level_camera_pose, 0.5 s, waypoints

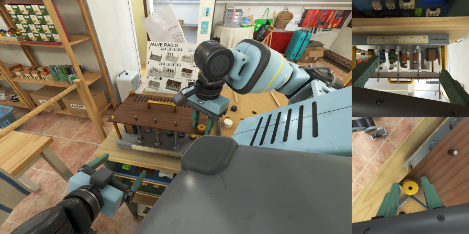R 80 320 332, -1 100 0, -70 0 71, 39. L -148 372 226, 21 45 87, -92 -20 33, 110. Base. Head -55 40. Camera 1326, 0 64 77, 100 0 0
R520580333499600500430500571039 L463593306521545587408480533110 B500500500 E500500

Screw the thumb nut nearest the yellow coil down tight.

R520580333499600500403500523039
